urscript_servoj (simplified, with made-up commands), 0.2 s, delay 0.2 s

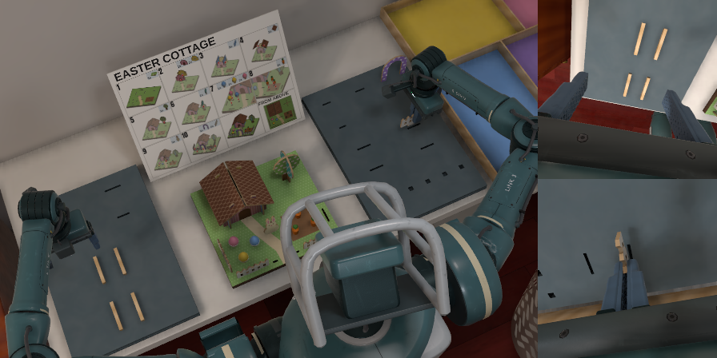R joints 87 60 -99 75 -88 78 -77, 512 -431 74, 0 1 -100, 100 3 0, 3. L joints 127 68 -125 93 -77 89 21, 451 419 216, 0 0 -100, 1 -100 0, 90. Torso joints 380. Base. Camera -272 242 1614, 45 -16 -88, -41 -91 -4
right: servoj([1.5172, 1.0446, -1.7297, 1.3025, -1.5371, 1.3620, -1.3406])
right: rq_move(249)
left: servoj([2.2148, 1.1811, -2.1845, 1.6250, -1.3413, 1.5493, 0.3746])
left: rq_move(47)
set_torso([0.380])
set_base([0.000, 0.000, 0.0000])

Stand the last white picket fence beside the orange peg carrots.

right: servoj([1.5590, 1.0674, -1.7123, 1.5296, -1.5630, 1.4208, -1.3888])
right: rq_move(255)
